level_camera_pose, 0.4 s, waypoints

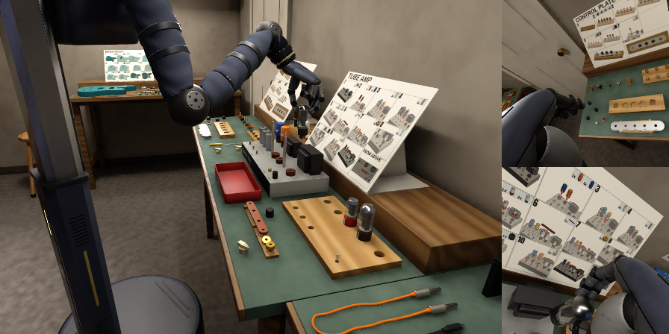R 153 192 903, 0 100 0, 99 0 -11, 25, tips 15 25 124, 24 65 125, 7 66 125, -10 43 56, -22 42 51. L -353 -4 1445, 0 100 0, -72 0 -69, 96, tips 15 12 123, 21 -106 124, 4 -106 125, -13 -107 122, -28 -104 102. Base. Camera 450, 0 38 92, 100 0 0
R538548476500600500599500489025t500500500i500500500m500500500r500500500l500500500 L412499611500600500428500431096t500500500i500500500m500500500r500500500l500500500 B500500500

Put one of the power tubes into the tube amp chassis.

R526540503500600500599500488011t504531488i498484495m499483493l501499501
